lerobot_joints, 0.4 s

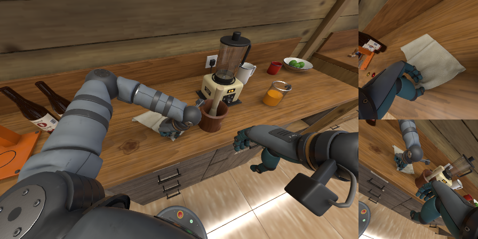R joints 102 58 -76 141 -92 71 -138, 319 -72 186, 0 0 -100, 71 71 0, 44, tips 15 18 124, 21 76 125, 4 76 125, -12 77 122, -27 79 109. L joints 96 37 -113 114 74 -101 159, 392 193 18, -1 -6 -100, -16 -99 6, 19, tips 15 -30 124, 24 -64 125, 6 -63 125, -10 -40 66, -21 -39 59. Torso joints 733. Camera 125 33 490, 59 28 -76, 43 -90 0
{"right_j1.pos": 102.2, "right_j2.pos": 58.4, "right_j3.pos": -76.5, "right_j4.pos": 141.2, "right_j5.pos": -91.6, "right_j6.pos": 71.4, "right_j7.pos": -137.5, "right_grip.pos": 45, "right_thumb_x.pos": 15.2, "right_thumb_y.pos": 17.7, "right_thumb_z.pos": 123.8, "right_index_x.pos": 21.0, "right_index_y.pos": 76.0, "right_index_z.pos": 125.2, "right_middle_x.pos": 4.0, "right_middle_y.pos": 76.4, "right_middle_z.pos": 125.1, "right_ring_x.pos": -12.4, "right_ring_y.pos": 77.3, "right_ring_z.pos": 121.8, "right_little_x.pos": -27.4, "right_little_y.pos": 78.8, "right_little_z.pos": 109.2, "left_j1.pos": 95.7, "left_j2.pos": 37.3, "left_j3.pos": -113.2, "left_j4.pos": 114.5, "left_j5.pos": 73.7, "left_j6.pos": -101.3, "left_j7.pos": 158.7, "left_grip.pos": 20, "left_thumb_x.pos": 14.9, "left_thumb_y.pos": -29.9, "left_thumb_z.pos": 124.1, "left_index_x.pos": 23.6, "left_index_y.pos": -64.3, "left_index_z.pos": 125.1, "left_middle_x.pos": 6.3, "left_middle_y.pos": -63.1, "left_middle_z.pos": 124.9, "left_ring_x.pos": -10.3, "left_ring_y.pos": -40.3, "left_ring_z.pos": 65.7, "left_little_x.pos": -21.3, "left_little_y.pos": -39.0, "left_little_z.pos": 59.2, "t1.pos": 732.8}

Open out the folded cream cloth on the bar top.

{"right_j1.pos": 102.2, "right_j2.pos": 58.4, "right_j3.pos": -76.5, "right_j4.pos": 141.2, "right_j5.pos": -91.6, "right_j6.pos": 71.4, "right_j7.pos": -137.5, "right_grip.pos": 46, "right_thumb_x.pos": 15.3, "right_thumb_y.pos": 17.4, "right_thumb_z.pos": 123.9, "right_index_x.pos": 21.0, "right_index_y.pos": 75.9, "right_index_z.pos": 125.2, "right_middle_x.pos": 4.1, "right_middle_y.pos": 76.6, "right_middle_z.pos": 125.2, "right_ring_x.pos": -12.5, "right_ring_y.pos": 77.1, "right_ring_z.pos": 121.7, "right_little_x.pos": -27.3, "right_little_y.pos": 78.6, "right_little_z.pos": 109.3, "left_j1.pos": 96.4, "left_j2.pos": 38.1, "left_j3.pos": -112.6, "left_j4.pos": 116.0, "left_j5.pos": 74.3, "left_j6.pos": -102.2, "left_j7.pos": 159.1, "left_grip.pos": 19, "left_thumb_x.pos": 14.8, "left_thumb_y.pos": -30.1, "left_thumb_z.pos": 124.1, "left_index_x.pos": 23.6, "left_index_y.pos": -63.1, "left_index_z.pos": 125.2, "left_middle_x.pos": 6.3, "left_middle_y.pos": -63.3, "left_middle_z.pos": 125.1, "left_ring_x.pos": -10.4, "left_ring_y.pos": -39.9, "left_ring_z.pos": 65.5, "left_little_x.pos": -21.0, "left_little_y.pos": -39.0, "left_little_z.pos": 59.2, "t1.pos": 732.8}
